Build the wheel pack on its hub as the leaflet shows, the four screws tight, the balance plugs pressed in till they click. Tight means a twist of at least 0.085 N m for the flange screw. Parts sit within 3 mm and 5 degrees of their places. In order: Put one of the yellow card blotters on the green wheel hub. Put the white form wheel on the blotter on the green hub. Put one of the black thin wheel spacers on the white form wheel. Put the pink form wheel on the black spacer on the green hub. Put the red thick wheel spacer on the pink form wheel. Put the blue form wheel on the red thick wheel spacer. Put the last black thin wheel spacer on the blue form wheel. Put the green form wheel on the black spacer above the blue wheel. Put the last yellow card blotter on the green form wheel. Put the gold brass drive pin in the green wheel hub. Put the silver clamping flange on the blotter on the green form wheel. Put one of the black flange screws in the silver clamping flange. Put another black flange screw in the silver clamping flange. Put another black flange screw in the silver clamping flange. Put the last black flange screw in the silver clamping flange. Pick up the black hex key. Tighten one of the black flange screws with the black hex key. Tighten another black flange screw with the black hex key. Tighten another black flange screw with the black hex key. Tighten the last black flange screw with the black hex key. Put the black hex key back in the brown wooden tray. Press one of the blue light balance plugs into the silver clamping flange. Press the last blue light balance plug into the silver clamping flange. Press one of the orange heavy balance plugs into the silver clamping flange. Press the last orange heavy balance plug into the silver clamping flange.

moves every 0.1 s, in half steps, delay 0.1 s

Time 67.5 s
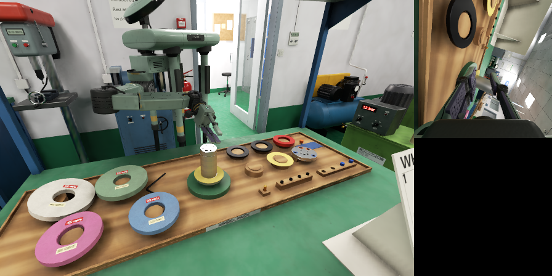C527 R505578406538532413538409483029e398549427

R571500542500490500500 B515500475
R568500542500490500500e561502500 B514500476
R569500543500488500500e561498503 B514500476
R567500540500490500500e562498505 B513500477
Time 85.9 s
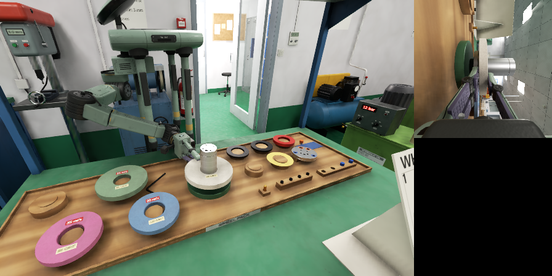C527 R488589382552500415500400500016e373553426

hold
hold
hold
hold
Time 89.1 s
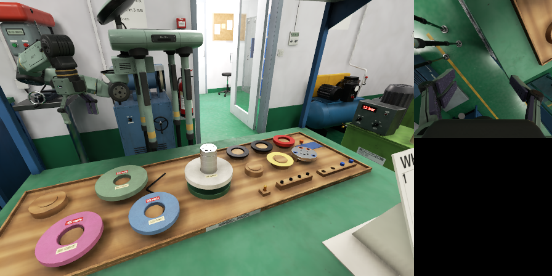C527 R375562419502600498474499403106e302527467

hold
hold
hold
hold
B499502505
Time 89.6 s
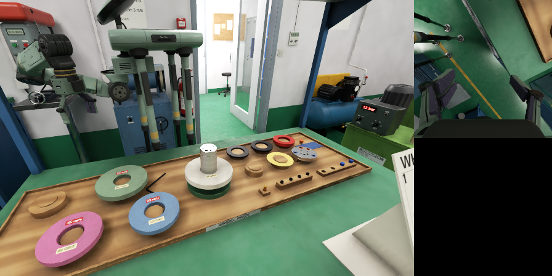C527 R374562419501600500474500403106e302527467

B496506515
B493511526
B490515536
B488519545
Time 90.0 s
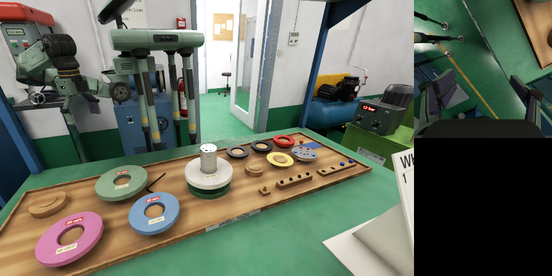C527 R381562416501600500478500402106e307527461

B485522555
B483525562
B482527567
B480529573
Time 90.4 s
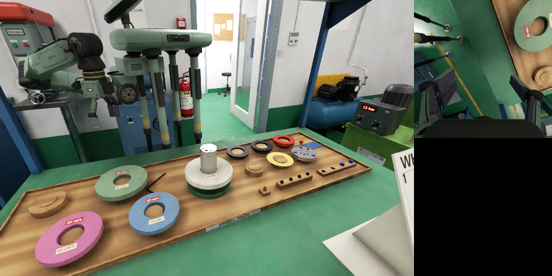C527 R410562406501600500493500400106e330527439

B479530576
B478531578
B478532580
B479531578
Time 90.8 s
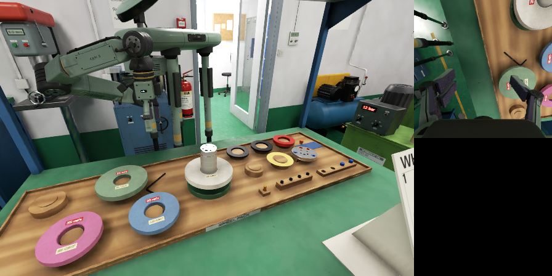C527 R454562399501600501516500401106e369527414

B479530576
B481528570
B482526567
R500500500 B484523559
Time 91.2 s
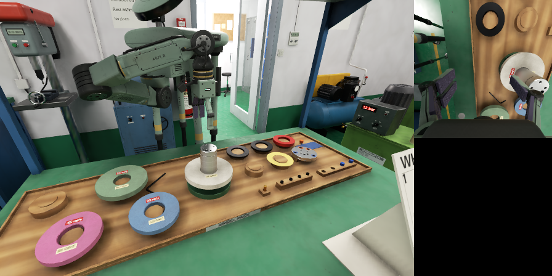C527 R499562403500600501537500407106e413527398

B486521552
B489517541
B492513532
B494509522
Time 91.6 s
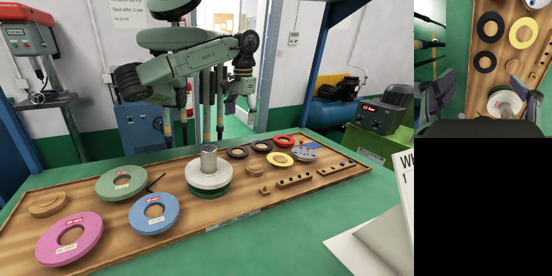C527 R529562411500600501551500414106e444527393

B497505512
hold
hold
hold
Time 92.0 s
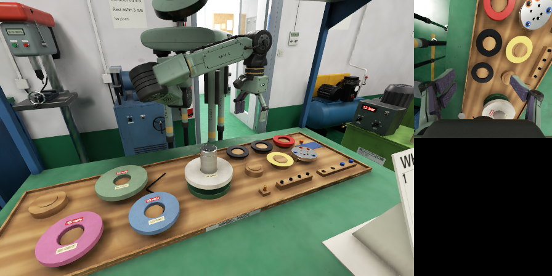C527 R537562414500600501555500416106e453527392

hold
R500502500
R495514497
R488530495
